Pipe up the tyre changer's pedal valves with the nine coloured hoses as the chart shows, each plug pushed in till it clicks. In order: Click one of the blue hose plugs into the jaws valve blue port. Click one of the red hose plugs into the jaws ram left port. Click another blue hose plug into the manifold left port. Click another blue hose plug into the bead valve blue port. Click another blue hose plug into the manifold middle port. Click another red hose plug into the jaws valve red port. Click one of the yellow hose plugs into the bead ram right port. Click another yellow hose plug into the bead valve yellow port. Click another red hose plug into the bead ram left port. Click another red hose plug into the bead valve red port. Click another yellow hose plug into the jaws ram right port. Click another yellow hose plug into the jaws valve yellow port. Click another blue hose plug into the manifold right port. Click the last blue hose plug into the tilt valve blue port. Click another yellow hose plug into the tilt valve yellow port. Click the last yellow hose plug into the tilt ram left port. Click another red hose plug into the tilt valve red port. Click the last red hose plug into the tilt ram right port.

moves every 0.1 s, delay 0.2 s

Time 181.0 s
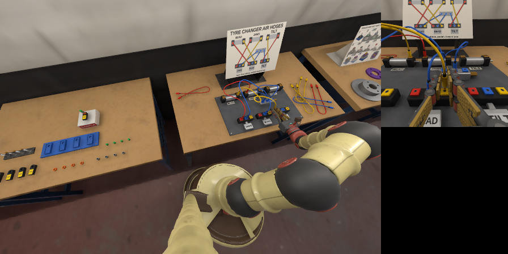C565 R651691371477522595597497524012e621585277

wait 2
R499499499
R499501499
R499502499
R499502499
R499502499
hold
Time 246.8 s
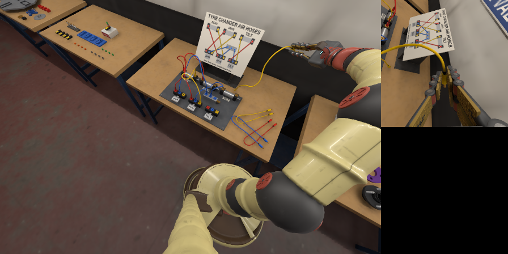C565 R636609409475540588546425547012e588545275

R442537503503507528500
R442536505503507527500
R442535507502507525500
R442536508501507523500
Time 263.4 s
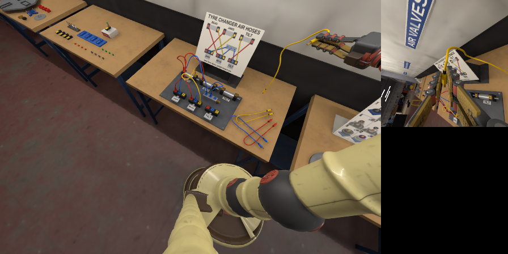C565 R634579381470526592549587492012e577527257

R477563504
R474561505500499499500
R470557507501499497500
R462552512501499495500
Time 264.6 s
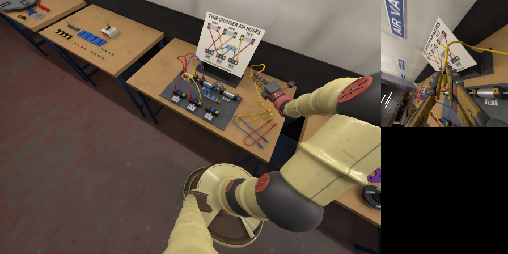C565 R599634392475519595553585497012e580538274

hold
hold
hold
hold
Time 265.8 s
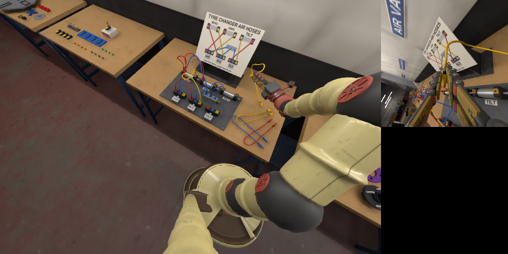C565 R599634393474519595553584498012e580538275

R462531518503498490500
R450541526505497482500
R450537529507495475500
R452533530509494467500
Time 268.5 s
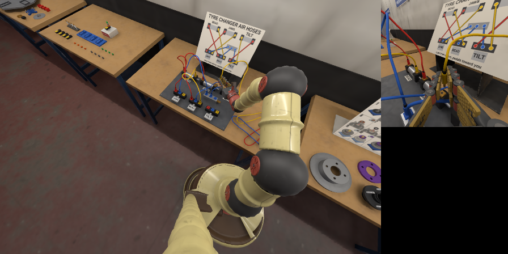C565 R560674424475519595596498526012e569568310

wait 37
R497509499501499498500
R493520500
R492525502501500498500
R494519504
R496512506
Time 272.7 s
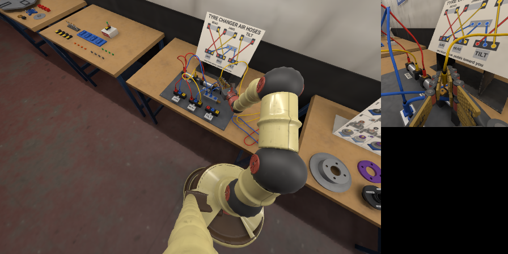C565 R559678424474519595596496527012e569571313

R497508508
R497504510
R497503509
R498501506
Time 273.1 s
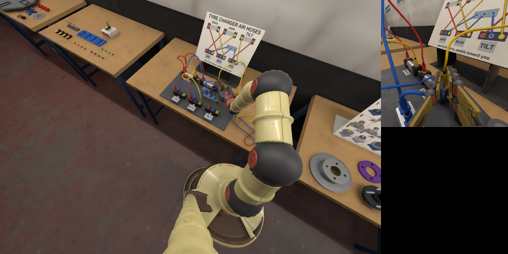C565 R557685427475519595596495527012e568577317

R500500502
hold
R501498499
hold
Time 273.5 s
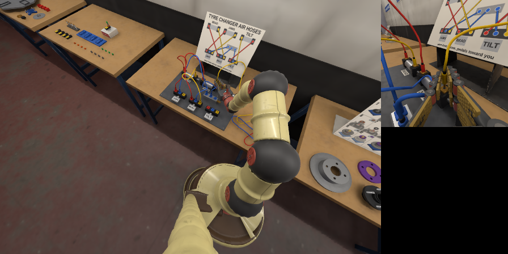C565 R556686430475519595596495527012e567579318

hold
hold
hold
hold
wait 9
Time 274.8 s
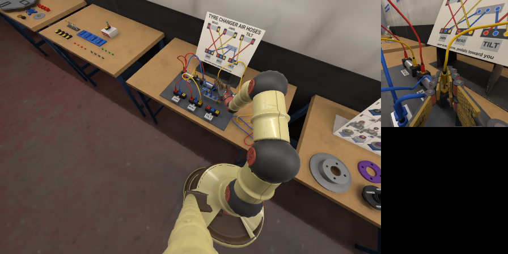C565 R556686430475519595596495527012e567579318

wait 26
R500498498
R499498498
R499500498
R500501499
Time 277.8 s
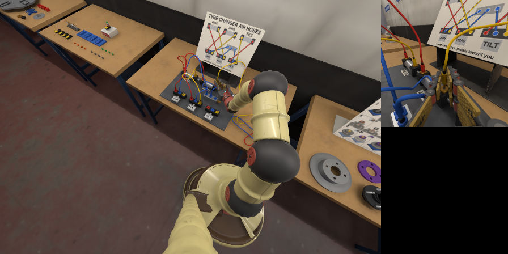C565 R556686430475519595596495527012e567579318

R501502499
R501502499
R501502499
R500501499
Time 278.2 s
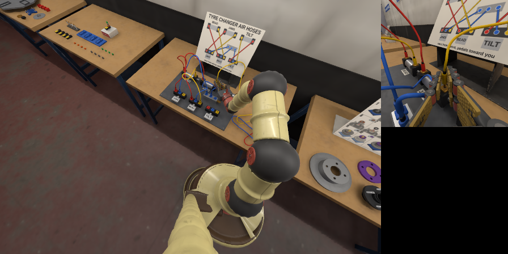C565 R556687430475519595596495527012e567579319

hold
hold
hold
R500504499
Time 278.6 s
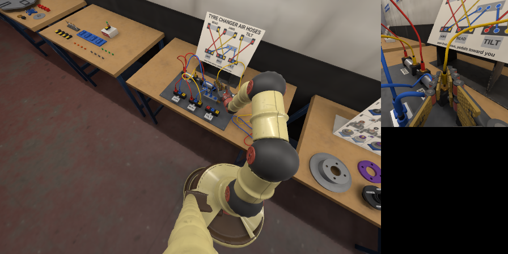C565 R556688430475519595596495526012e567580319

R500508499
R500511499
R500511499
R500510498
hold
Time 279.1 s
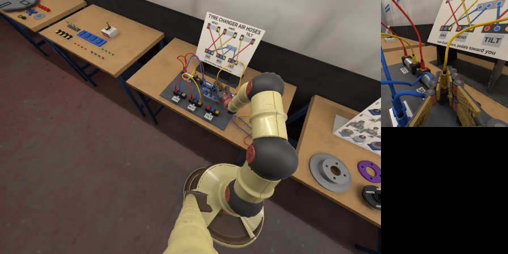C565 R556690430475518595596495527012e567582321

hold
R500503499
R500500499
R501498499
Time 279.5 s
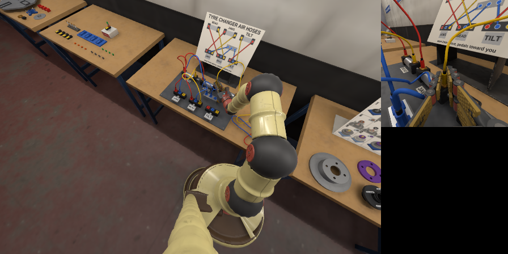C565 R556691431475517595596495527012e567584322

R501497498
hold
hold
hold
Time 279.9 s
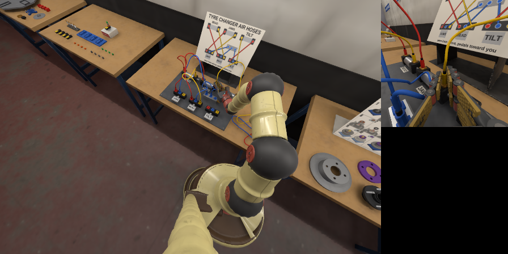C565 R556691430475519595596495527012e567583321

hold
R501496497
hold
hold
hold
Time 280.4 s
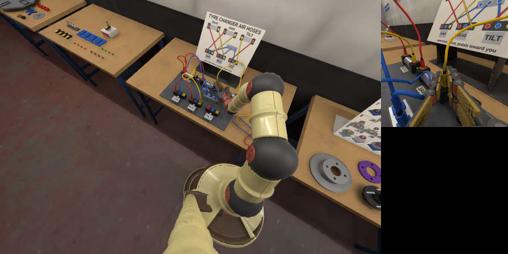C565 R556691429475519595596495527012e567582320

R501497497
R501498497500500500514
R501498498500500500509
hold
hold
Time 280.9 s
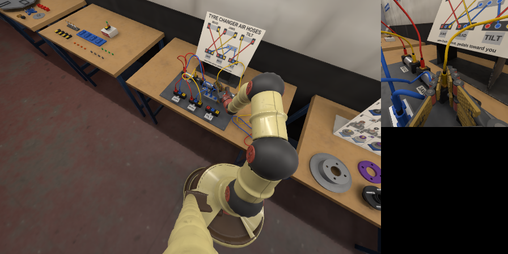C565 R556691429475519595596495527012e567582320

hold
hold
R500498498
R502497492
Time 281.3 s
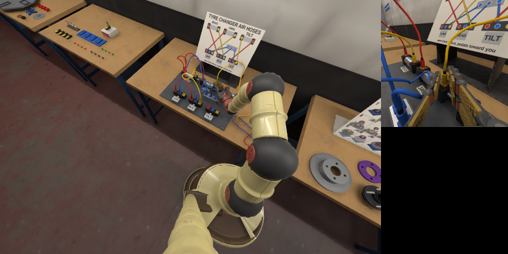C565 R556691429475519595596495527021e567582320

R504494485
R507489476
R509483469499500500500
R513478460497500500500
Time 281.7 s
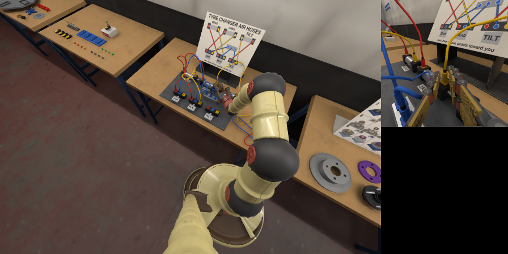C565 R557690426475519595596495527021e568581319

R515474453495500500504
R519471448491500499500
R521470447488500498500
R523471447485500497500
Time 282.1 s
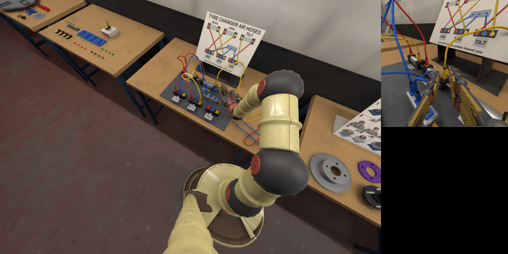C565 R561683412475523594596496527021e570569309

R525475446483500497500
R532479449480499496500
R539486453478498495500
R542492461478498495500
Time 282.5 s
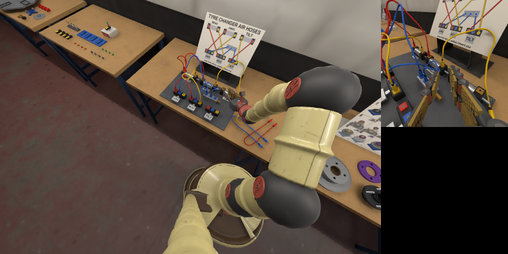C565 R568673394476538589596497527025e571549288

R540496468480499495500
R534498475484499495500
R527498480487499496500
R516499487492500497500
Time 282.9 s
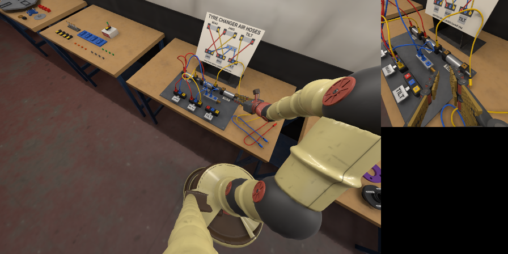C565 R584669375478565573596500529025e573536274

hold
R500499498
hold
hold
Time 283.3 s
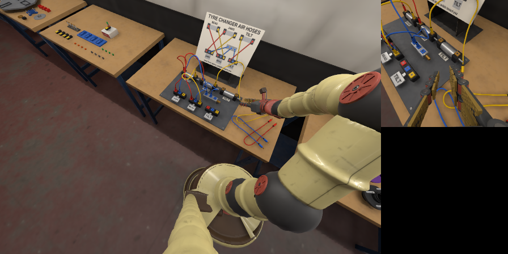C565 R591669369480574564595500530025e573533272

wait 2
R500499500
hold
R499499500
hold
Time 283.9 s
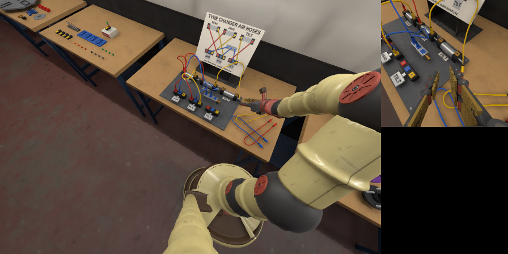C565 R591668370480574564595499530025e573532272

hold
R500499499
R502493502500499501500
R504482508499499503500
R508481519495498506500
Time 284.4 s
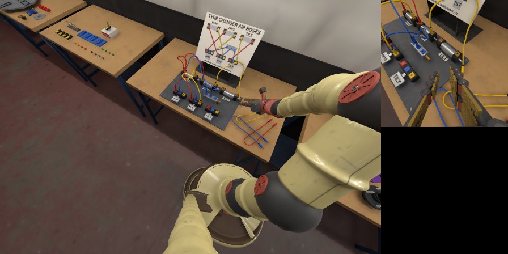C565 R591669370480574564595499530025e573533272

R511495528487497508500
R515511534480497508500
R517517537475499502500
R517517536474500496500
